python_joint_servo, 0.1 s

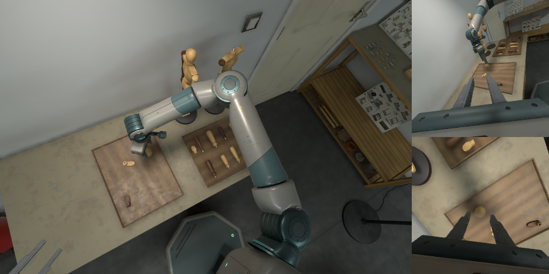R joints 101 41 -119 98 -85 67 -147, 621 -264 101, 0 0 -100, -36 93 1, 58. L joints 52 51 -34 109 -68 67 -55, 593 159 325, 14 -88 -45, -96 -1 -28, 38. Torso joints 744. Base. Camera 352 -104 1028, 7 -37 -93, -84 -53 14
right.servo_j([1.756, 0.718, -2.071, 1.719, -1.477, 1.177, -2.569])
right.gripper.move(0.058)
left.servo_j([0.908, 0.899, -0.598, 1.902, -1.192, 1.165, -0.962])
left.gripper.move(0.038)
torso.move(0.744)
base.move(0.000, 0.000, 0.000)

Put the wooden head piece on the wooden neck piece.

right.servo_j([1.699, 0.708, -2.081, 1.699, -1.519, 1.133, -2.561])
